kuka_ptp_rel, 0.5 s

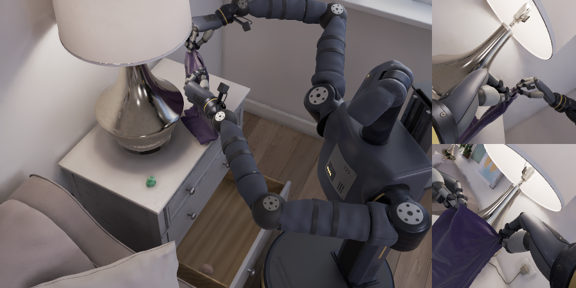R joints 56 125 -52 102 -29 35 136, 409 -570 1063, 52 6 -85, 85 11 52, 0, tips 18 42 124, 25 52 126, 6 46 124, -10 43 56, -22 42 51. L joints 89 -20 -84 69 24 -13 146, 412 -437 1066, -41 -91 -7, -91 42 -8, 0, tips 14 -41 126, 25 -48 125, 6 -51 127, -10 -43 56, -22 -42 51. Torso joints 532. Camera 692 661 2007, -19 -63 -75, -96 28 1

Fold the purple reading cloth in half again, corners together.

R: PTP_REL {A1 -0.52, A2 -0.19, A3 0.36, A4 0.07, A5 -0.19, A6 -0.97, A7 0.33}
L: PTP_REL {A1 0.26, A2 0.00, A3 -0.26, A4 -0.61, A5 0.46, A6 0.63, A7 -0.09}
